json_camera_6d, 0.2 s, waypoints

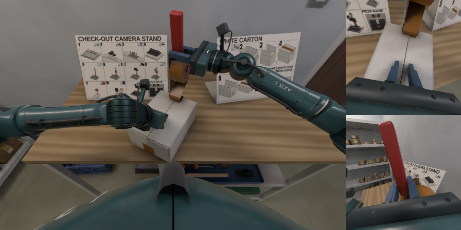R 6 -205 463, -89 -35 30, 45 -76 47, 22. L -47 6 517, 30 5 95, 89 34 -30, 24. Base. Head 0 48. Camera 1358, 0 -67 -74
{"right": {"position": [0.006, -0.205, 0.463], "rotation": [-0.063, -0.553, -0.830, 0.453, -0.757, 0.470], "gripper": 0.022}, "left": {"position": [-0.047, 0.006, 0.517], "rotation": [0.335, -0.940, -0.059, 0.892, 0.337, -0.303], "gripper": 0.024}, "base": [0.000, 0.000, 0.000], "head": [0.002, 0.839]}

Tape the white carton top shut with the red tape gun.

{"right": {"position": [0.006, -0.202, 0.467], "rotation": [-0.067, -0.555, -0.829, 0.452, -0.758, 0.470], "gripper": 0.000}, "left": {"position": [-0.047, 0.008, 0.520], "rotation": [0.337, -0.940, -0.050, 0.891, 0.335, -0.305], "gripper": 0.024}, "base": [0.000, 0.000, 0.000], "head": [0.002, 0.838]}
